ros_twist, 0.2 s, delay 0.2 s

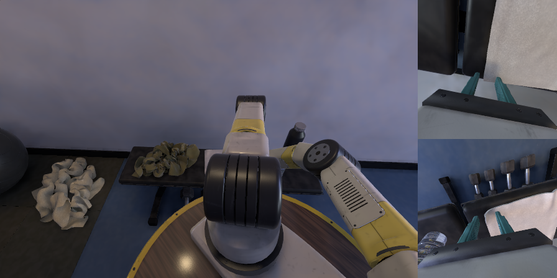R 481 374 472, 15 23 -96, -70 71 6, 45. L 627 536 470, 11 18 -98, -71 70 5, 43. Camera -81 63 1404, 47 52 -71, 74 -67 0

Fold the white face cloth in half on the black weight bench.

right_twist: {linear: {x: 0.002, y: 0.001, z: -0.011}, angular: {x: 0.00, y: 0.00, z: 0.00}}
right_gripper: {position: 0.044}
left_twist: {linear: {x: -0.002, y: 0.001, z: -0.012}, angular: {x: -0.02, y: -0.01, z: 0.00}}
left_gripper: {position: 0.044}
